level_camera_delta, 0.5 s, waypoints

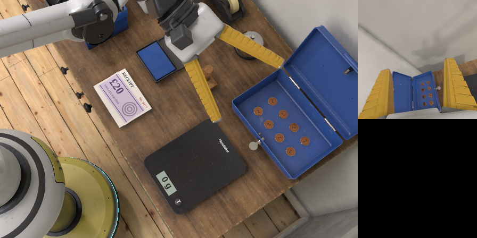R 133 638 252, 69 50 -53, -72 40 -56, 111. Camera 1022, 2 95 30, 100 -2 0

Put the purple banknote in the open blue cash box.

R500622500500500500501
